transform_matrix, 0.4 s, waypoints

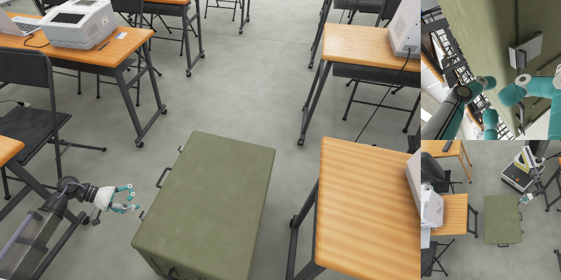R 582 358 517, 77 -45 -46, 13 81 -57, 9, tips 0 0 147, 17 9 109, -17 9 108. Camera 690 -159 1352, 27 62 -74, 90 -43 -4
matrix: -0.629 0.132 0.766 0.582 -0.376 0.811 -0.449 0.358 -0.680 -0.570 -0.461 0.517; gripper: 0.009; thumb: 0.000 0.000 0.147; index: 0.017 0.009 0.109; middle: -0.017 0.009 0.108

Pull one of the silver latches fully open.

matrix: -0.620 0.140 0.772 0.583 -0.381 0.806 -0.453 0.358 -0.686 -0.575 -0.446 0.475; index: 0.016 0.009 0.109
